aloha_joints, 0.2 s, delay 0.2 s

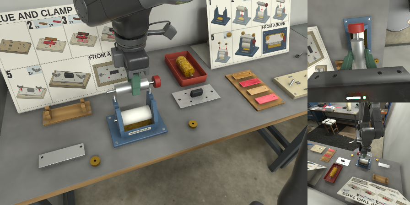R joints -1 31 86 1 62 -68, 544 -51 168, 0 0 -100, -93 37 0, 29. Torso joints 482. Base. Camera 210 187 535, 50 -47 -72, -66 -75 2
[-0.015, 0.544, 1.510, 0.011, 1.081, -1.183, 0.26, 0.482, 0.000, 0.000, 0.000]

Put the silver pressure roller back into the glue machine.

[-0.005, 0.582, 1.548, 0.007, 1.006, -1.192, 0.00, 0.482, 0.000, 0.000, 0.000]
